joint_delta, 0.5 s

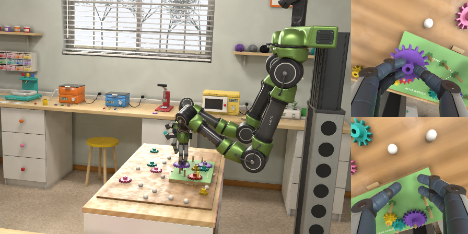R joints 2 14 102 39 -100 119, 554 -171 849, -1 0 -100, -31 -95 0, 28, tips 0 -23 145, 12 22 147, -12 22 147. L joints -12 9 113 34 -98 131, 499 67 872, 0 1 -100, 29 -96 -1, 12, tips 0 14 146, 12 -15 147, -12 -14 147. Torso joints 573. Base. Camera 255 1837 1434, 16 -97 -20, -98 -17 4

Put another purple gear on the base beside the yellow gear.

R600647278503536423501t500499500i500500500m500500500 L338558412449577567488t500494498i500504498m500506498 B500500500
